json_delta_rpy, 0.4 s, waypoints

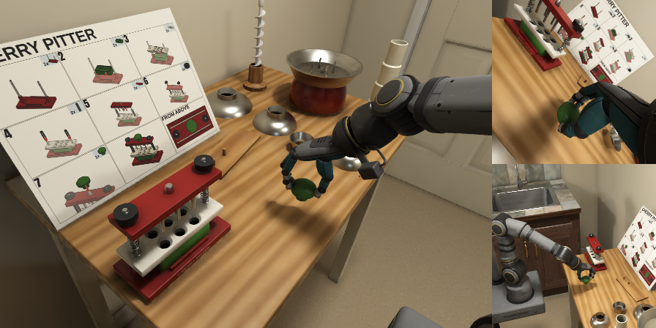R 395 -113 69, 0 0 -100, 99 14 0, 37, tips 12 15 104, 20 64 105, 5 65 105. Base. Camera 230 303 456, 45 -64 -62, -79 -61 5

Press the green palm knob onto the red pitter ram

{"arm": {"position": {"x": 57.0, "y": 132.0, "z": 103.3}, "rotation": {"roll": -0.1, "pitch": 0.0, "yaw": 0.2}, "grip": 0.27, "thumb": {"thumb_x": 2.1, "thumb_y": 26.8, "thumb_z": -7.9}, "index": {"index_x": -1.9, "index_y": -14.2, "index_z": -3.1}, "middle": {"middle_x": -0.2, "middle_y": -13.3, "middle_z": -4.0}}, "base": {"forward": 0.1, "left": -0.1, "turn_left": 0.0}}
